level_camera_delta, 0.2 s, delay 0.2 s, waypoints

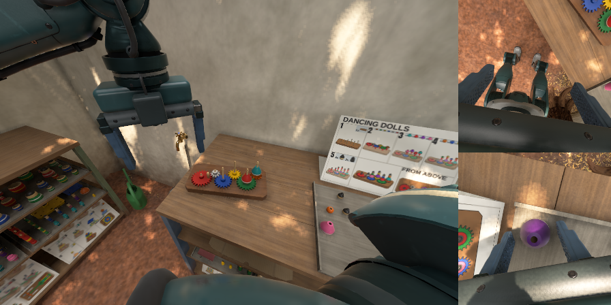R 762 515 278, 26 97 2, 7 0 -100, 61. L -112 172 217, 0 100 0, 92 0 39, 110. Base. Camera 549, 0 62 78, 100 0 0

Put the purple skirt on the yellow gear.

R498508500500498500496 L500500500 B499500500
